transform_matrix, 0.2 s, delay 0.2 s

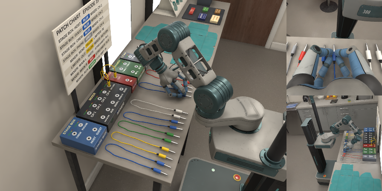R 353 -136 875, -70 -3 -71, 47 73 -50, 17, tips 0 -17 155, 15 0 155, 0 19 156, -20 0 157. Base. Camera 215 845 1758, 24 -69 -68, -94 -35 2
matrix: -0.532 0.469 -0.705 0.353 0.684 0.729 -0.032 -0.136 0.499 -0.499 -0.709 0.875; gripper: 0.017; thumb: 0.000 -0.017 0.155; index: 0.015 0.000 0.155; middle: 0.000 0.019 0.156; ring: -0.020 0.000 0.157
base: 0.000 0.000 0.000

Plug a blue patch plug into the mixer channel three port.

matrix: -0.532 0.469 -0.705 0.352 0.684 0.729 -0.031 -0.136 0.499 -0.499 -0.709 0.878; gripper: 0.000; thumb: 0.000 -0.015 0.154; index: 0.011 0.000 0.153; middle: 0.000 0.012 0.153; ring: -0.012 0.000 0.153
